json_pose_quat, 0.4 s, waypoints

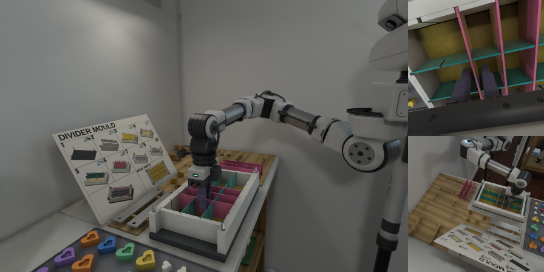R 650 188 58, 0 0 -100, 0 -100 0, 20. Base. Camera 401 711 397, 42 -88 -24, -91 -42 -3
{"arm": {"position": [0.650, 0.188, 0.058], "rotation": [0.001, 1.000, 0.002, 0.000], "gripper": 0.020}, "base": [0.000, 0.000, 0.000]}

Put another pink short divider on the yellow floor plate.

{"arm": {"position": [0.648, 0.181, 0.111], "rotation": [0.002, 1.000, 0.002, 0.000]}}
